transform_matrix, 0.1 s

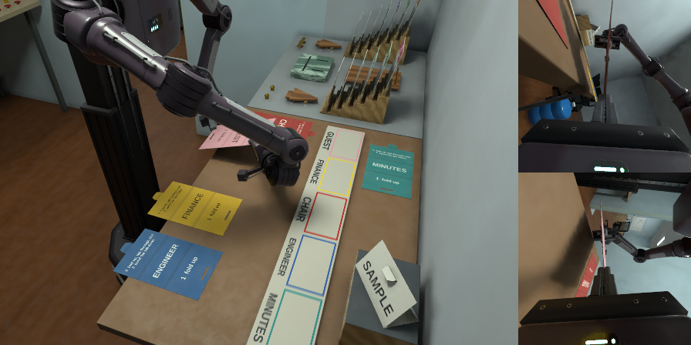R 416 -52 97, -64 73 -24, -35 0 94, 1. L 233 65 30, 47 -87 17, -34 0 94, 0. Base. Camera 728 -905 783, -24 71 -66, 95 33 0
right matrix: -0.686 -0.350 -0.638 0.416 -0.681 0.001 0.732 -0.052 -0.256 0.937 -0.239 0.097; gripper: 0.001
left matrix: 0.814 -0.342 0.469 0.233 0.499 -0.002 -0.867 0.065 0.298 0.940 0.169 0.030; gripper: 0.000
base: 0.000 0.000 0.000

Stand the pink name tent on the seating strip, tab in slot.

right matrix: -0.655 -0.454 -0.604 0.425 -0.678 0.001 0.735 -0.057 -0.333 0.891 -0.309 0.098; gripper: 0.000
left matrix: 0.842 -0.234 0.485 0.240 0.498 -0.006 -0.867 0.061 0.206 0.972 0.112 0.039
